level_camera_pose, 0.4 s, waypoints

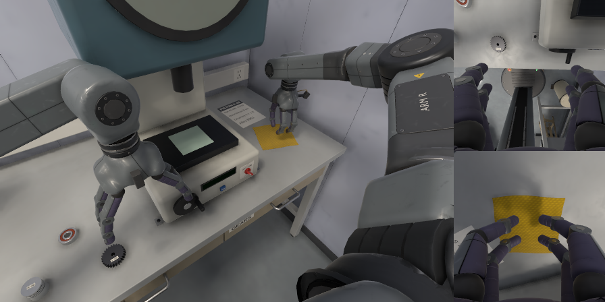R 230 566 778, 0 100 0, 22 0 -97, 36, tips 22 -28 176, 22 27 176, -22 27 176, -22 -27 176. L -173 423 280, 0 100 0, 82 0 58, 151, tips 22 88 176, 22 -88 176, -22 -88 176, -22 88 176. Camera 1415, 0 67 74, 100 0 0
R557641444500600500522500403036t500500500i500500500m500500500r500500500 L457606320500600500582500558151t500500500i500500500m500500500r500500500

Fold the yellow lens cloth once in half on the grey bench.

R557642445500600500523500403036t500500501
